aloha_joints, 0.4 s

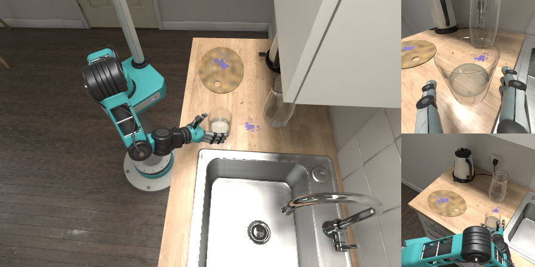R joints 14 51 108 -69 14 17, 502 168 66, 12 91 -41, 99 -13 0, 106, tips 0 -64 122, 19 62 123, 0 62 123, -19 62 123. Camera 883 -161 888, -41 29 -87, 64 77 -5
[0.240, 0.892, 1.884, -1.209, 0.239, 0.300, 1.00, 0.000, -0.064, 0.122, 0.019, 0.062, 0.123, 0.000, 0.062, 0.123, -0.019, 0.062, 0.123]

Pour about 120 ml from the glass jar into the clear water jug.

[0.172, 0.923, 1.872, -1.186, 0.171, 0.306, 0.88, 0.000, -0.053, 0.122, 0.019, 0.052, 0.123, 0.000, 0.052, 0.123, -0.019, 0.052, 0.123]
